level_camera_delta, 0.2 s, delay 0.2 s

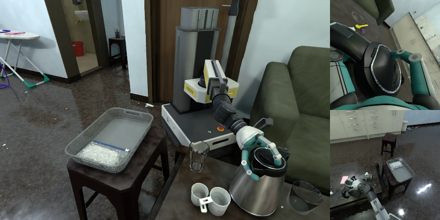R 359 431 369, 44 21 -87, -80 -35 -49, 90, tips 0 -65 145, 15 13 142, -54 52 142. Camera 625, 1 53 85, 100 -2 0

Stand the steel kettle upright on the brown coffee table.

R507504497497499505497t500499500i501500500m500502500
